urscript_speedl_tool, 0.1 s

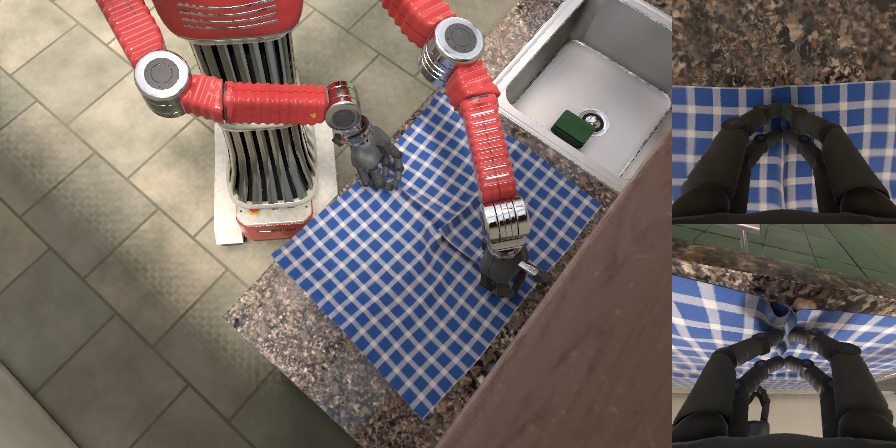R 122 1058 510, 46 85 -25, 48 0 88, 4, tips 18 -8 143, 18 12 143, -18 7 143, -18 -7 143. L 352 1056 265, 26 93 -26, -72 0 -70, 0, tips 18 2 147, 18 -7 148, -18 -9 148, -18 6 147. Camera 1990, 0 93 36, 100 0 0

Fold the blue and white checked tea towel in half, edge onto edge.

speedl(in_tool([0.000, 0.000, 0.000, 0.00, 0.00, 0.00]), a=5) # right
rq_move(227) # right
set_thumb([0.000, 0.000, 0.000]) # right
set_index([0.000, 0.015, -0.001]) # right
set_middle([0.000, 0.010, 0.006]) # right
set_ring([0.000, 0.000, 0.000]) # right
speedl(in_tool([0.000, 0.000, 0.000, 0.00, 0.00, 0.00]), a=5) # left
rq_move(255) # left
set_thumb([0.000, 0.000, 0.000]) # left
set_index([0.000, 0.000, 0.000]) # left
set_middle([0.000, 0.000, 0.000]) # left
set_ring([0.000, 0.000, 0.000]) # left
